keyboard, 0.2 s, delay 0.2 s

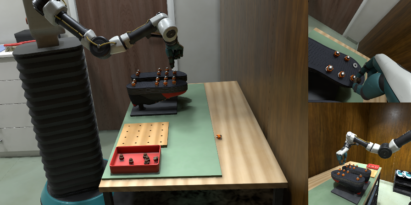R 53 433 1512, 0 100 0, 26 0 97, 5, tips 15 33 124, 17 60 125, 7 45 62, -10 43 56, -22 41 51. Base. Camera 1439, -3 38 92, 100 9 0

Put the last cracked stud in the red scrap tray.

> x5 thumb 0 -1 1 index 0 1 0 middle 0 0 1
